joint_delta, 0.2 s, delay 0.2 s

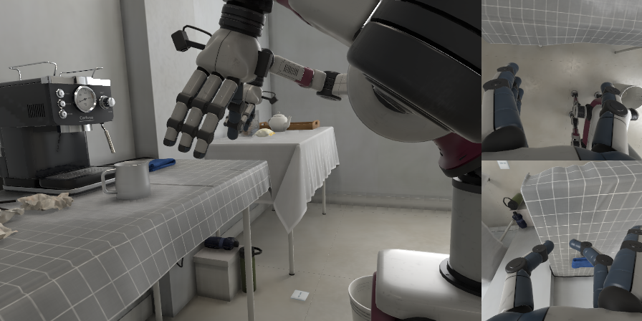R joints 131 54 105 108 -96 -95 -37, 697 -264 879, 30 2 -95, 0 100 2, 24, tips 0 -22 145, 23 101 131, 0 20 147, -23 103 129. L joints 169 95 85 141 102 102 -43, 479 380 910, 34 0 -94, 0 -100 0, 126, tips 0 76 145, 23 -74 147, 0 -74 147, -23 -74 147. Torso joints 13. Camera 245 823 948, 39 -91 -16, -92 -39 -5

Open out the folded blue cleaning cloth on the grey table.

R497364476330426563466501t500500500i500503497m500500500r500501500 L500500500499501500499500
